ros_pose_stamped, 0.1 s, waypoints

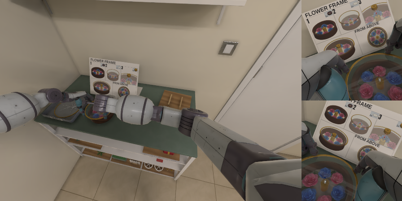R 688 192 72, 9 22 -97, 94 -34 1, 80, tips 21 -12 151, 22 121 155, 8 54 93. L 743 343 68, -7 -22 -97, -94 34 -1, 76, tips 21 10 152, 22 -119 155, 8 -54 93. Base. Head -9 48. Camera 127 -12 732, 67 -11 -74, -16 -99 0
right_pose: {position: {x: 0.6878, y: 0.1915, z: 0.0717}, orientation: {x: -0.814, y: -0.569, z: -0.099, w: 0.063}}
right_gripper: {position: 0.0796}
right_thumb: {thumb_x: 0.0207, thumb_y: -0.0121, thumb_z: 0.1514}
right_index: {index_x: 0.0217, index_y: 0.1213, index_z: 0.1550}
right_middle: {middle_x: 0.0084, middle_y: 0.0545, middle_z: 0.0933}
left_pose: {position: {x: 0.7428, y: 0.3433, z: 0.0683}, orientation: {x: 0.569, y: -0.814, z: 0.070, w: 0.092}}
left_gripper: {position: 0.0764}
left_thumb: {thumb_x: 0.0212, thumb_y: 0.0103, thumb_z: 0.1517}
left_index: {index_x: 0.0218, index_y: -0.1187, index_z: 0.1554}
left_middle: {middle_x: 0.0084, middle_y: -0.0542, middle_z: 0.0928}
base: {forward: 0.0000, left: 0.0000, turn_left: 0.000}
head: {pan: -0.158, tilt: 0.830}

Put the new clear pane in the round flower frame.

right_pose: {position: {x: 0.6877, y: 0.1937, z: 0.0728}, orientation: {x: -0.812, y: -0.571, z: -0.101, w: 0.067}}
right_gripper: {position: 0.0652}
right_thumb: {thumb_x: 0.0252, thumb_y: -0.0050, thumb_z: 0.1533}
right_index: {index_x: 0.0239, index_y: 0.1150, index_z: 0.1567}
right_middle: {middle_x: 0.0084, middle_y: 0.0553, middle_z: 0.0929}
left_pose: {position: {x: 0.7415, y: 0.3393, z: 0.0683}, orientation: {x: 0.570, y: -0.814, z: 0.072, w: 0.092}}
left_gripper: {position: 0.0626}
left_thumb: {thumb_x: 0.0264, thumb_y: 0.0056, thumb_z: 0.1527}
left_index: {index_x: 0.0245, index_y: -0.1084, index_z: 0.1571}
left_middle: {middle_x: 0.0084, middle_y: -0.0542, middle_z: 0.0923}
base: {forward: 0.0001, left: 0.0003, turn_left: 0.000}
head: {pan: -0.155, tilt: 0.830}
